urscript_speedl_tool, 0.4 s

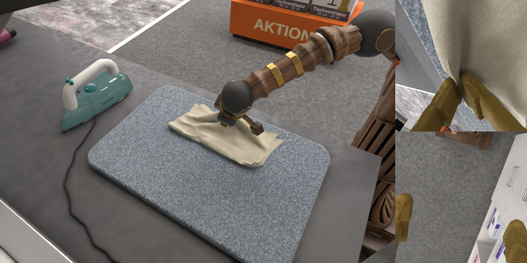R 479 380 899, 0 100 0, -54 0 -84, 100. L 73 554 551, 0 83 56, -49 49 -72, 2. Camera 1532, -2 75 66, 100 3 0

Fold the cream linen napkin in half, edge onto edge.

speedl(in_tool([0.000, 0.000, 0.000, 0.00, 0.00, 0.00]), a=5) # right
rq_move(0) # right
speedl(in_tool([0.005, 0.012, 0.019, -0.28, 0.00, 0.09]), a=5) # left
rq_move(255) # left
